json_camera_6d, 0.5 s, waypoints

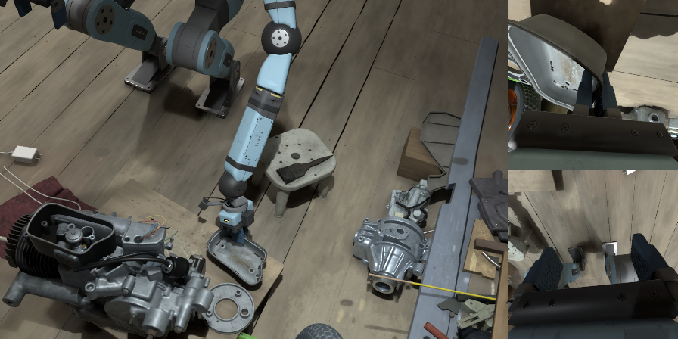R -527 -384 1364, -7 64 76, -92 -34 20, 94. L -41 191 1559, 10 87 49, 55 -45 70, 8. Camera 1451, 7 -64 -76
{"right": {"position": [-0.527, -0.384, 1.364], "rotation": [-0.389, 0.686, -0.616, -0.918, -0.342, 0.199], "gripper": 0.094}, "left": {"position": [-0.041, 0.191, 1.559], "rotation": [-0.830, -0.199, 0.520, 0.549, -0.454, 0.702], "gripper": 0.008}}

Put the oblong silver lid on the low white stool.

{"right": {"position": [-0.527, -0.384, 1.364], "rotation": [-0.389, 0.685, -0.616, -0.918, -0.342, 0.199], "gripper": 0.094}, "left": {"position": [-0.030, 0.138, 1.521], "rotation": [-0.836, -0.190, 0.515, 0.540, -0.452, 0.710], "gripper": 0.000}}
